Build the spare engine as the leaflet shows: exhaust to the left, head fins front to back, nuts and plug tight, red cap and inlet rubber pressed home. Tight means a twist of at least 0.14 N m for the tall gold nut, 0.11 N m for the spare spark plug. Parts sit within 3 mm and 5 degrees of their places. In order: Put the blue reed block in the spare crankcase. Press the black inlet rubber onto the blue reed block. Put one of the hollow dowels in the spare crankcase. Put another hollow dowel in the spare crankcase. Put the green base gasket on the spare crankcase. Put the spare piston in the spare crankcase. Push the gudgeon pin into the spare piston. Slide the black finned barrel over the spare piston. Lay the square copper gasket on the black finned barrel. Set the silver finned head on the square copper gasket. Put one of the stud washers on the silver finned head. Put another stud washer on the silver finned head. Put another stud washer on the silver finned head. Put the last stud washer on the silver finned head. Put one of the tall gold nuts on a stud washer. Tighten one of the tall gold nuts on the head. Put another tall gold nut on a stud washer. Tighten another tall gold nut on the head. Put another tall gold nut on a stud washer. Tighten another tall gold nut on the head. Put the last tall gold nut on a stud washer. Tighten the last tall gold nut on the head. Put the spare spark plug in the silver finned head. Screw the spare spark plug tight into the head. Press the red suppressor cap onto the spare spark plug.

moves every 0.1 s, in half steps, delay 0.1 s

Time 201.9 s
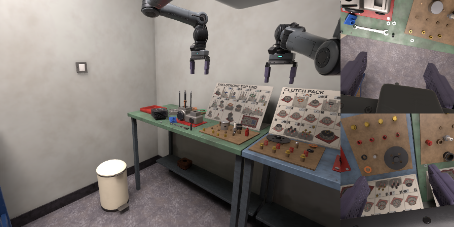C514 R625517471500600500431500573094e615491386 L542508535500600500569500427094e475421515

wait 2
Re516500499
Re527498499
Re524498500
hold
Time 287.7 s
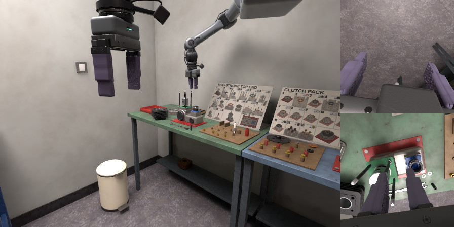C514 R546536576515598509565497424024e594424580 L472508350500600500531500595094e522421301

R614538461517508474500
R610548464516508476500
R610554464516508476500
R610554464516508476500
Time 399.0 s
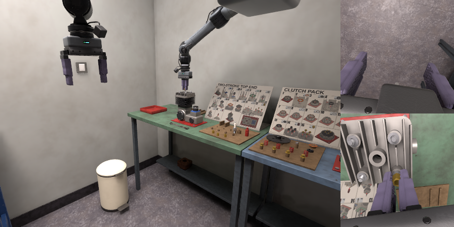C514 R526540593500600500424500565012e571429548 L433508400500600500571500570094e454421334

R498504500500500500500
hold
hold
R498504500500550500500
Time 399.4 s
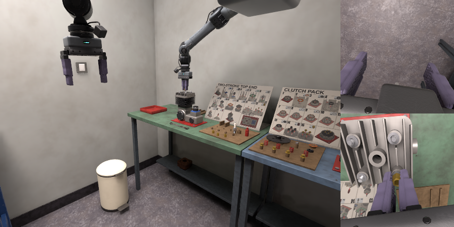C514 R526540593500600500424500565012e571429547 L433508400500600500571500570094e454421334

R498506500500598500500
R498506500500614500500
R498506500500616500500
R498506500502618500500
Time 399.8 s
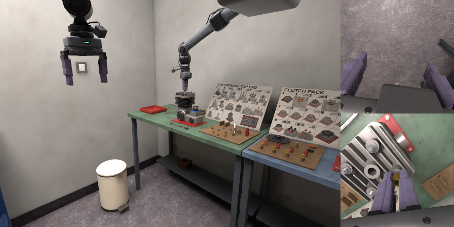C514 R526540593501600499495501600012e571434546 L433508400500600500571500570094e454421334

R498506500502616500500
R498506500500616500500
R498506500500616500500
R498506500502616500500
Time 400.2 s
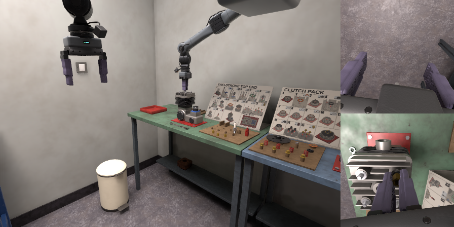C514 R526540593501600499574500567012e569438544 L433508400500600500571500570094e454421334

R498506500502618500500
R498506500500618500500
R498506500500616500500
R498504500502616500500
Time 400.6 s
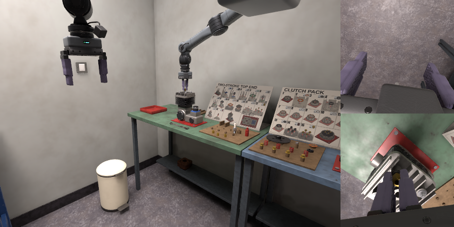C514 R526540593500600499599499484012e567440542 L433508400500600500571500570094e454421334

R498504500502616500500
R498504500500616500500
R498504500500616500500
R498504500502616500500
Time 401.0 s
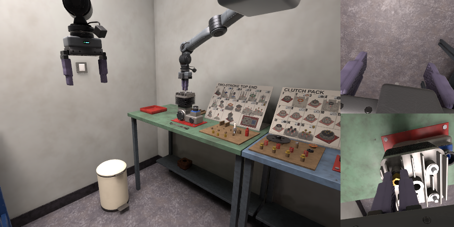C514 R526540593500600499550499413012e567441541 L433508400500600500571500570094e454421334

R498504500502618500500
R500502500500618502500
R500502500500616502500
R500502500500616500500
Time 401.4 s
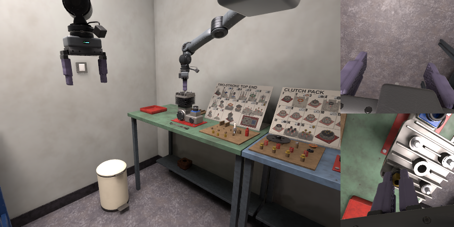C514 R526540593500600500464500407012e571443543 L433508400500600500571500570094e454421334

R498502500500616500500
R500502500500616500500
R500502500500610500514
R500502500500572500507
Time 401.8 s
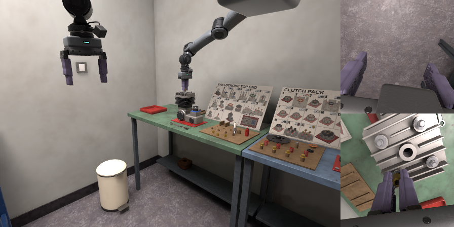C514 R526540593500600500405500468012e572445542 L433508400500600500571500570094e454421334

R500502500500524500500
R498500500500462500500
R498498500500410500500
R498498500500390502500
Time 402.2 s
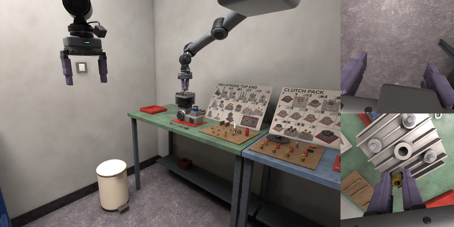C514 R525540593500600500415500447019e571444542 L433508400500600500571500570094e454421334

R500500500500386502500
R500500500500386500500
R500500500500386500500
R500500500500386500500
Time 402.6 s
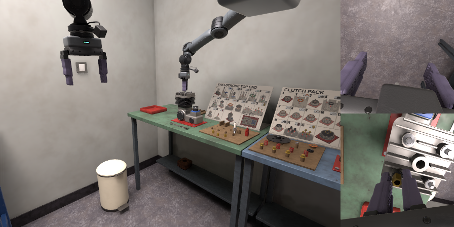C514 R525540593500600499487499401019e570443542 L432508400500600500571500570094e454421334

R502500500502386500500
R498500500502386500500
R502500498500386500500
R498498500500388500500
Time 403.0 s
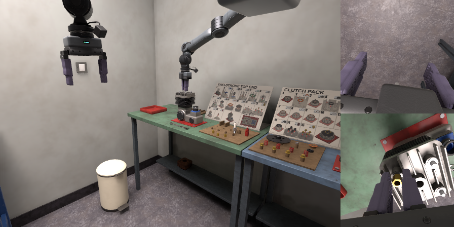C514 R525540593499600500568500427019e570442543 L433508400500600500571500570094e454421334

R502500500500388500500
R500500500500386500500e495490505
R500500502500386500500
R500500500500388500500
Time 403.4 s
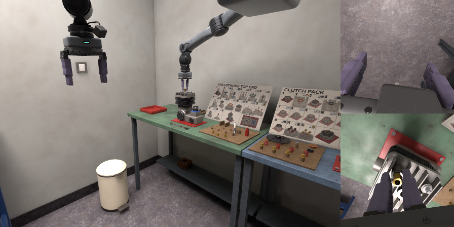C514 R525540593500600499600500506019e569440543 L433508400500600500571500570094e454421333

R500500500500388500500
R500500502500386500500
R500500500500386500500
R500500500500386500500
